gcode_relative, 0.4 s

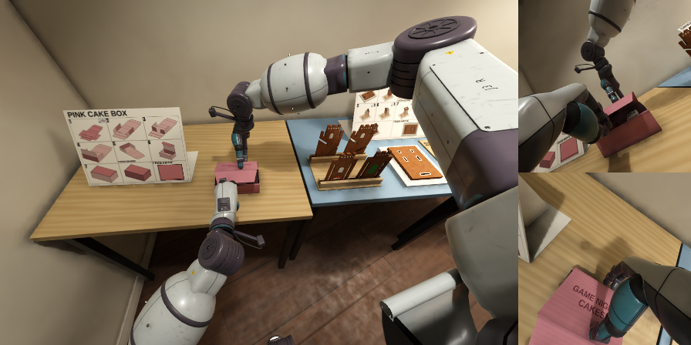R 677 -121 92, -55 15 -82, 79 -21 -57, 92, tips 21 2 153, 30 114 155, 6 114 154. L 545 -47 89, 67 -12 -73, -72 13 -68, 0, tips 19 -56 152, 30 -64 155, 5 -65 154. Base. Camera 148 -24 642, 62 -20 -76, -31 -95 0

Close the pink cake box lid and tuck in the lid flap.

T1 G91 G1 X0.5 Y-1.2 Z-1.2 A0.3 B2.2 C0.1 S92.0
T2 G91 G1 X14.1 Y-4.0 Z-5.4 A0.4 B2.1 C-0.2 S0.0
